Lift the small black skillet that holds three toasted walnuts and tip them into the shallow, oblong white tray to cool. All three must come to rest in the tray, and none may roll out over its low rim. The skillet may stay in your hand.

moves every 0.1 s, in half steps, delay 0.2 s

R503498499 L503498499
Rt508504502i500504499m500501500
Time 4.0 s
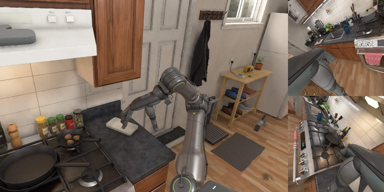C526 R504618418500600500401500513114t518487647i525624648m505625649r485625645l467623622e577613466 L442618219500600500599500487115t518513647i525376648m505376649r485375645l467377622e545574180

Rt544531501i502518492m500511498r500505499l500501500
Rt568567484i504534480m500527495r498514495l497505497
Rt558596460i506539471m500541486r496535483l492512492
Rt510601445i505527477m501542476r495538476l488519484
Rt478571457m501522485r497523484l489519481
Rt478532482m500513487r498512488l495507493
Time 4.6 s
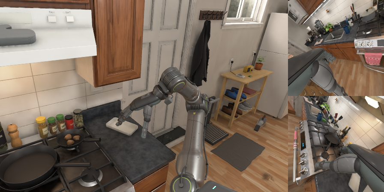C526 R504618418500600500401500513073t595570620i530660627m505662639r482653634l461631617e577613466 L442618219500600500599500487115t518513647i525376648m505376649r485375645l467377622e545574180

Rt490508497i500501499m500505495l498502497
Rt499500500i498480511m500490507r500498501l500498502
Rt502497502i497451513m500457519r502473516l502488508
Rt504496503i497439502m500434512r503447515l505466511
Rt506495502i498455490m500440497r503440502l507449503
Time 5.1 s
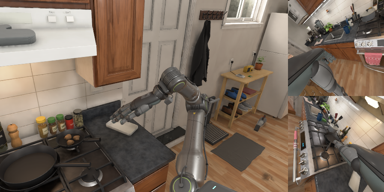C526 R504618418500600500401500513014t572619591i529641634m505662636r480661625l454639610e577613466 L442618219500600500599500487115t518513647i525376648m505376649r485375645l467377622e545574180

Ri499479491m501466491r502456492l506458495
Rr502477493
Rt500499501m500496498
Rl501496497
R503496499e497498501
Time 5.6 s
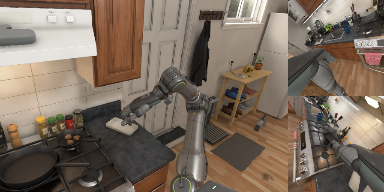C526 R504618418500600500401500513000t577614593i527596625m506601633r484595626l461585611e577613466 L442618219500600500599500487115t518513647i525376648m505376649r485375645l467377622e545574180

R503490499e497492501 L503492499
R503482499e497484501 L503482499e500482500
R501472498e500472500 L503470499e500472500
R501460498e500462500 L502460496e498462499
R504450497e507448495 L502450496e500452500
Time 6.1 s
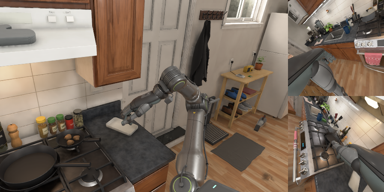C526 R504616418500600500401500513000t576614594i527596625m506600632r485594626l463582609e577611466 L442616219500600500599500487115t518513647i525376648m505376649r485375645l467377622e545572180

R504440497e526432484 L501442498e500446504
R504432497e544418471 L503434499e502440510
R503436499e531426480 L503436499e502442505
R503438499e518434487 L504438497e500444504
R501444498e505444496 L503444499e499446502
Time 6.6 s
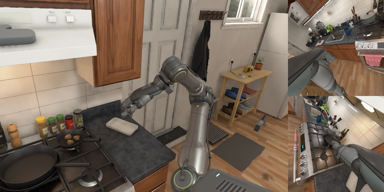C526 R504605418501600500401501513000t576614594i527596625m506600632r485594626l462582609e583597462 L442605219500600500599500487115t518513647i525376648m505376649r485375645l467377622e545561181

R501448498e496450503 L500448500e498448499
R501448498e496450503 L503448499e499448497
R503446499e500448500 L503446499e500448500
R504446497e503446499 L504446497e500448500
R504446497e496450503 L504448497e500448500
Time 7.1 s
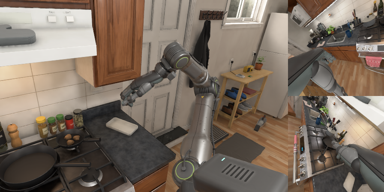C526 R504593418500600500401500513000t576614594i527596625m506600632r485594626l462582609e583585462 L442593219500600500599500487115t518513647i525376648m505376649r485375645l467377622e545549181

R503446499e499446502 L503446499e498446499
R501446498e496448503 L503448499e500446500
R503444499e501444498 L503444499e499446502
R503446499e499448502 L503446499e500446500
R503446499e496450503 L503446499e500448500
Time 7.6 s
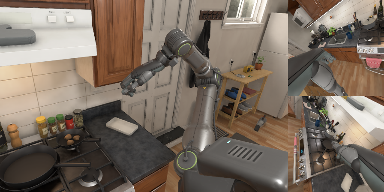C526 R504582418500600500401500513000t576614594i527596625m506600632r485594626l462582609e583574462 L442582219500600500599500487115t518513647i525376648m505376649r485375645l467377622e545538181

R503446499e500446500 L503446499e500446500
R503446499e496448503 L501448498e498448499
R504446497e500446500 L501446498e498446499
R504446497e499446502 L504446497e498446499
R504446497e500446500 L503446499e500446500
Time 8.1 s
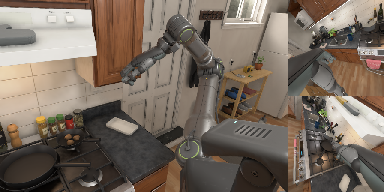C526 R504571418500600500401500513000t576614594i527596625m506600632r485594626l462582609e583563462 L442571219500600500599500487115t518513647i525376648m505376649r485375645l467377622e545527181

R503446499e497448501 L504446497e500448500
R503444499e503446499 L503446499e499446502
R503444499e503446499 L503444499e500446500
R503446499e497448501 L503446499e500446500
R503448499e495450504 L504448497e498448499
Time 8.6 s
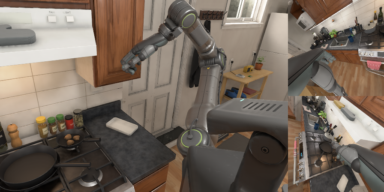C526 R504560418500600500401500513000t576614594i527596625m506600632r485594626l462582609e583552462 L442560219500600500599500487115t518513647i525376648m505376649r485375645l467377622e545516181

R501448498e496450503 L504448497e498448499
R501450498e493452505 L503450499e499448497
R504454497e476462517 L503454499e497450496
R504462497e457478527 L503462499e497456492
R503470499e464484522 L503470499e498466495
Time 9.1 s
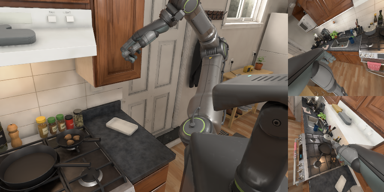C526 R504549418500600500401500513000t576614594i527596625m506600632r485594626l462582609e581542463 L442549219500600500599500487115t518513647i525376648m505376649r485375645l467377622e545505181

Re481488510 L501482498
hold
R505496498
hold
hold
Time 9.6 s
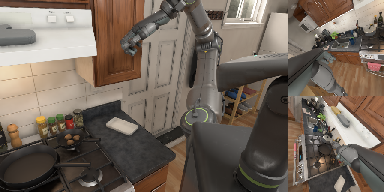C526 R504545418500600500401500513000t576614594i527596625m506600632r485594626l462582609e577540466 L441545219500600500599500487115t518513647i525376648m505376649r485375645l467377622e545501180

hold
hold
R484516501501496498500
R468534501503492495500
R448556500503486490500e415536533
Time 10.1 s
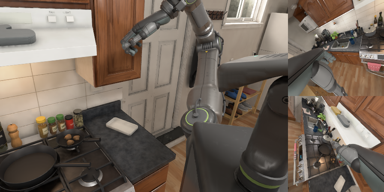C526 R503545418500600500401500513000t576614594i527596625m506600632r485594626l462582609e576540467 L442545219500600500599500487115t518513647i525376648m505376649r485375645l467377622e545500180

R435570500503482490500e398548537
R427582494503478490500e384562537
R422590489502476492500
R424596481499474493500
R426598473498472495500
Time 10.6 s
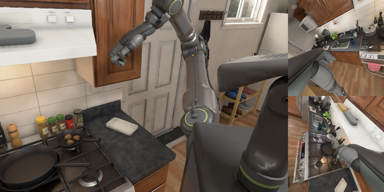C526 R491558418507600502400507501000t576614594i527596625m506600632r485594626l462582609e555550474 L441545219500600500599500487115t518513647i525376648m505376649r485375645l467377622e545500180

R429600468497470496500
R432604462494470499500
R435606460491468500500
R441608458487468503500
R448608457487466504500
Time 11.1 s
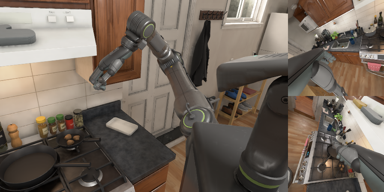C526 R476580412511599502403511480000t576614594i527596625m506600632r485594626l462582609e533571477 L441545219500600500599500487115t518513647i525376648m505376649r485375645l467377622e545501180

R452608457483466507500 L505498498
R456610459479464510500
R458614465476464512500
R458616476474466516500
R459618492474468520500
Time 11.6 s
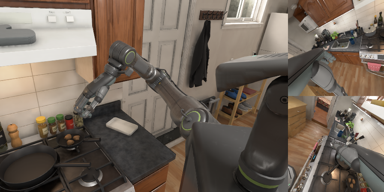C526 R464603403509599492411505455000t576614594i527596625m506600632r485594626l462582609e526596477 L442544219500600500599500487115t518513647i525376648m505376649r485375645l467377622e545501180

R461616514475472523500
R464614535478478525500
R469606556483486525500
R473600574485492524500
R476592589491498522500
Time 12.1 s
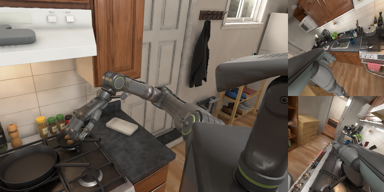C526 R455628403499597476423484438000t576614594i527596625m506600632r485594626l462582609e540617475 L442544219500600500599500487115t518513647i525376648m505376649r485375645l467377622e545501180

R481586598494502520500
R486580605498506517500
R493574609499506515500
R499568612500508513500
R504564615503510513500
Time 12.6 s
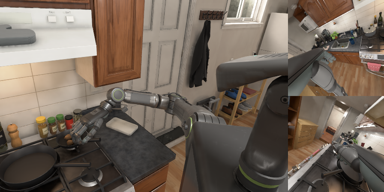C526 R449648425485594469428468439000t576614594i527596625m506600632r485594626l462582609e555621475 L442544219500600500599500487115t518513647i525376648m505376649r485375645l467377622e545501180

R507560616503510513500
R512554616503510511500
R517548619503512511500
R521542621503512511500
R524538623503512513500
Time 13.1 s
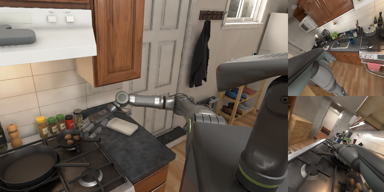C526 R450660447475592470427462443000t576614594i527596625m506600632r485594626l462582609e564620475 L442544219500600500599500487115t518513647i525376648m505376649r485375645l467377622e545501180

R527532622502514514500
R528524611500514513500
R526516594501512512500
R519508564500508509500
R510502532502504505500
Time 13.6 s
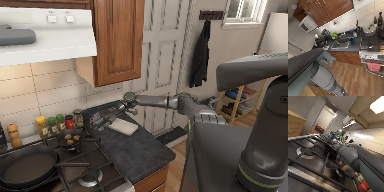C526 R454668473464589473426455450000t576614594i527596625m506600632r485594626l462582609e568619475 L442544219500600500599500487115t518513647i525376648m505376649r485375645l467377622e545501180

hold
hold
hold
hold
hold
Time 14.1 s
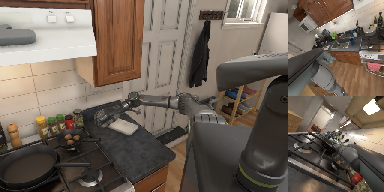C526 R455669479460588475426453452000t576614594i527596625m506600632r485594626l462582609e568619475 L442544219500600500599500487115t518513647i525376648m505376649r485375645l467377622e545501180

hold
R505496496
R503494495
R503494495
hold
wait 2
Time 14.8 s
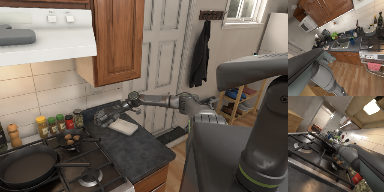C526 R456668479460588475426453452000t576614594i527596625m506600632r485594626l462582609e569618475 L442544219500600500599500487115t518513647i525376648m505376649r485375645l467377622e545501180

R503518495
R502540492
R500566487
R498576483
R494564468
R493540452500502500500
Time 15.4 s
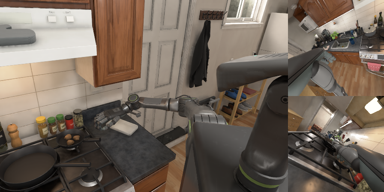C526 R455676478460588475426453452000t576614594i527596625m506600632r485594626l462582609e568627472 L442544219500600500599500487115t518513647i525376648m505376649r485375645l467377622e545501180

R495518439500508500500
R499504432500514500500
R499492432500514500500
R499478441500512500500
R497452462499500502500
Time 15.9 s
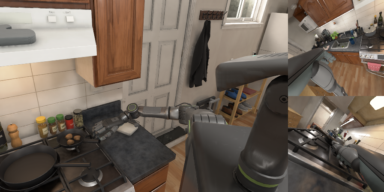C526 R454683467460588476423453456000t576614594i527596625m505600632r485594626l462582609e572631470 L442544219500600500599500487115t518513647i525376648m505376649r485375645l467377622e545501180

R495432484500486500500
R490430493497476496500
R484442487493468492500
R477466475487466486500
R469486464483464480500
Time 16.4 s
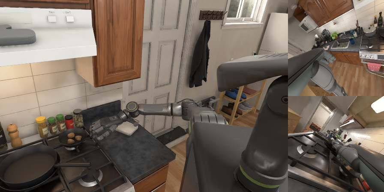C526 R453673461462589474426454452000t576614594i527596625m505600632r485594626l462582609e569625473 L442544219500600500599500487115t518513647i525376648m505376649r485375645l467377622e545501180

R466498457482462477500
R463502454483462476500
R464504452483462476500
R464504452483462476500
R468502457485466477500
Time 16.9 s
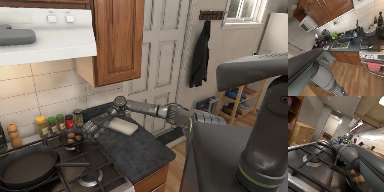C526 R447671453484588456434457438000t576614594i527596625m505600632r485594626l462582609e546637468 L441544219500600500599500487115t518513647i525376648m505376649r485375645l467377622e545501180

R474500464490472481500
R483500476493482487500
R494498486
hold
hold
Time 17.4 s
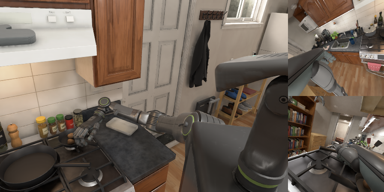C526 R442672445506584446442459429000t576614594i527596625m505600632r485594626l462582609e526642461 L441545219500600500599500487115t518513647i525376648m505376649r485375645l467377622e545501180

hold
hold
hold
hold
R502498501
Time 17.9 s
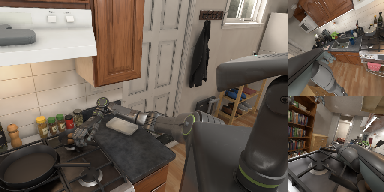C526 R442672445507584446443459429000t576614594i527596625m505600632r485594626l462582609e526642461 L442544219500600500599500487115t518513647i525376648m505376649r485375645l467377622e545501180

R502498501
hold
hold
hold
R508514502
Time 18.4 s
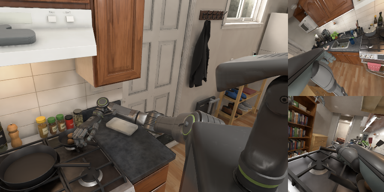C526 R442672445506584446443459429000t576614594i527596625m505600632r485594626l462582609e525642461 L442544219500600500599500487115t518513647i525376648m505376649r485375645l467377622e545501180

R515530506
R523550507500502500500
R528558508
R527560505
R525552504
R521538504
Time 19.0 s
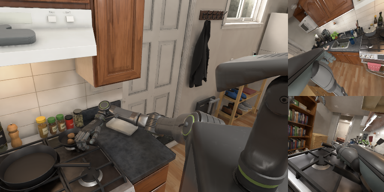C526 R445680447506584446442459430000t576614594i527596625m505600632r485594626l462582609e528645460 L442544219500600500599500487115t518513647i525376648m505376649r485375645l467377622e545501180

R514522503
R510510503
hold
hold
Rr499498500
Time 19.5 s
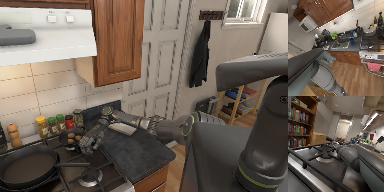C526 R448687448506584446442459430000t576614594i527596625m505600632r485595626l462582609e530647459 L442544219500600500599500487115t518513647i525376648m505376649r485375645l467377622e545501180

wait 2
Rl498496502
Rl499493498
Rl499493497
Rl500493497
Rl500493497
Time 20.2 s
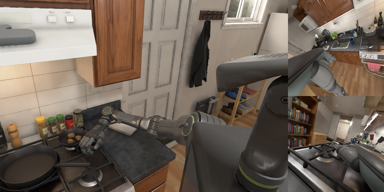C526 R448687448505584446443459429000t576614594i527596625m505600632r484595626l461574607e530647459 L442544219500600500599500487115t518513647i525376648m505376649r485375645l467377622e545501180

Rl500494497
Rl501494496
Rl502495496
Rl502495496
Rl502495496
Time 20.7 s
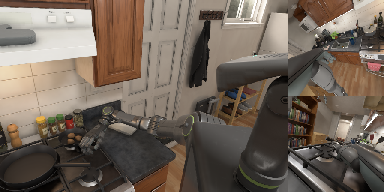C526 R448687448505584446443459429000t576614594i527596625m505600632r484595626l462565602e530647459 L442544219500600500599500487115t518513647i525376648m505376649r485375645l467377622e545501180

Rl502495496
Rl502496495
Rl502496495
Rl501496495
Rr500497500
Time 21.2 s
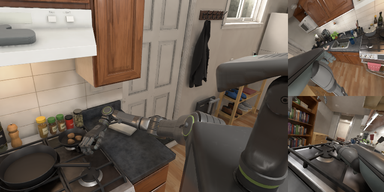C526 R448687448505584446443459429000t576614594i527596625m505600632r484595626l466558595e530647459 L442544219500600500599500487115t518513647i525376648m505376649r485375645l467377622e545501180

R500500500502502501500
R500498500504502502500l500501500
R497496501505500507500l500501500
R495492502507500513500r500497499
R495492502507500513500
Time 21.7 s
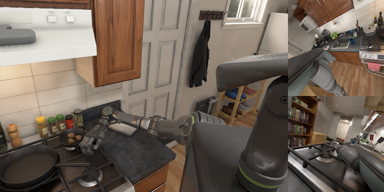C526 R448687448504585447443458429000t576614594i527596625m505600632r484593626l466556592e530647459 L442544219500600500599500487115t518513647i525376648m505376649r485375645l467377622e545501180

Rr499500500l500499499
Rr500501501
hold
hold
Ri500496503m499495503r500495503l501497500
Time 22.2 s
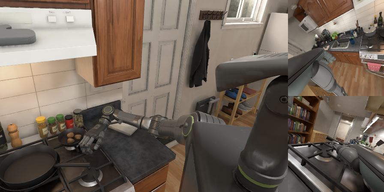C526 R447687448499586450445458428000t576614594i527596625m505600632r484592626l466555592e532647460 L442544219500600500599500487115t518513647i525376648m505376649r485375645l467377622e545501180

Ri501496503m498495503r498495503l501497495
Ri502495503m499495503r499491497
Ri501491497m501491497r500491497
Ri501491497m501491497r500491496
Ri500492497m501491496r501492496
Ri499492496m500491496r501492496
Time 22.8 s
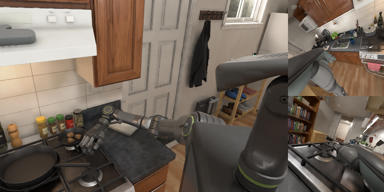C526 R447687448499586450445457428000t576614594i529586626m505590633r483581625l467552588e532647460 L442544219500600500599500487115t518513647i525376648m505376649r485375645l467377622e545501180

R502496496i499492496m500491496r501492495
Ri499493496m500492495r501493495
Ri499493495m501492495r501493495
Ri499493495m501492495r501493495
Ri499493495m500493495r501494494
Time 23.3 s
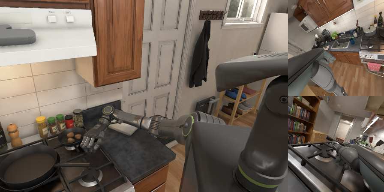C526 R447687448499586449445457428000t576614594i528574620m505576627r485569617l467552588e532647460 L442544219500600500599500487115t518513647i525376648m505376649r485375645l467377622e545501180

Ri499494495m500493494r501494494
Ri499494495m500493494r501494494
Ri499494494m500494494r501495494
R501498498i499495494m500494494r501495494
R501500498504500502500i499495494m500495494r501496494
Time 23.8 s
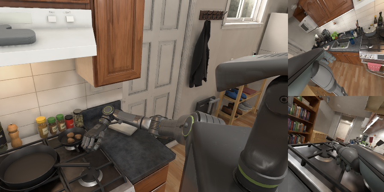C526 R447687448499586449445457428000t576614594i526563612m506564617r486558608l467552588e532647460 L442544219500600500599500487115t518513647i525376648m505376649r485375645l467377622e545501180

R502500496503500504500i499496494m500495493r500496494
R500502496503500504500i499496494m500495493r500496494
R500502496503500506500i500496494m500496493r500497493
R499504493503500506500i500496494m500496493r501497493
R497506492505500507500i500497494m500496493r501497493
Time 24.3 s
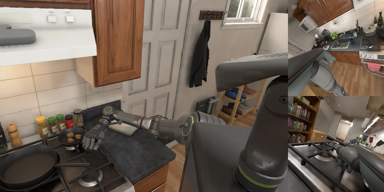C526 R446687448498587450446457428000t576614594i525556602m506556606r487552598l467552587e532647460 L442544219500600500599500487115t518513647i525376648m505376649r485375645l467377622e545501180

R497508492505500507500i500497494m500497493r500498493
R497510492504500509500i500498494m500497493r500498493
R497508492504500509500i500498494m500498493r500498494
R499506493505500507500i500498494m500498493r500499494
R500502496i500498494m501498493r500499494
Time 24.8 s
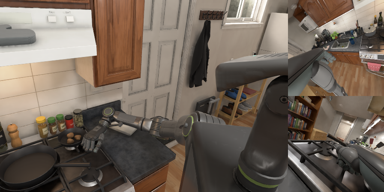C526 R445690447494588453448457426000t576614594i525551592m506551595r488548586l467552587e534649459 L442544219500600500599500487115t518513647i525376648m505376649r485375645l467377622e545501180

R501502498i500499494m501499493r500499494l500499498
Ri499499494m502499493r500500494l501499498
Ri499499494m501499494r500500494l501499497
R501496498499500502500i500500494m500500494r500499495l501499498
R501490498m499500494r501499496l501499498
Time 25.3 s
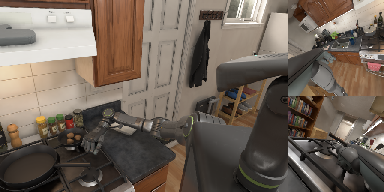C526 R445691446492589455449457425000t576614594i524549582m507549583r488547576l468551586e534649459 L442544219500600500599500487115t518513647i525376648m505376649r485375645l467377622e545501180

R501482498i500502497m499499494r501499495l501499498
R503470499500500504500r501499495
R502464496i500501499m499499496r500499495
R502460496499500506500r500499496
R502462496i501500499r499499498
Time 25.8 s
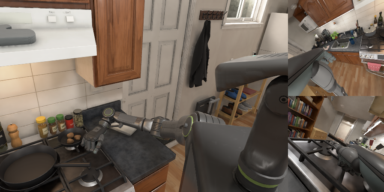C526 R445688446491588454449456426000t576614594i524550576m507547575r489545569l469549584e535648460 L441544219500600500599500487115t518513647i525376648m505376649r485375645l467377622e545501180

R503466499
R503476499502500505500
hold
hold
hold
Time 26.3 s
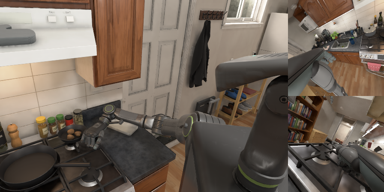C526 R445682446490587453450454426000t576614594i525550575m506547574r488544567l469549584e536646462 L442544219500600500599500487115t518513647i525376648m505376649r485375645l467377622e545501180

hold
R501494498504500505500
R506496501
R514498507509502505500
R528500516509504505500
R543500527507508504500
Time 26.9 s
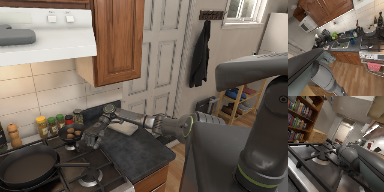C526 R445682447489588454450455426000t576614594i525550575m506547574r488544567l469549584e537645462 L441544219500600500599500487115t518513647i525376648m505376649r485375645l467377622e545501180

R559498537504510505500
R575498548503512504500
R582498554503514504500
R585498557504516502500
R585500557504516502500
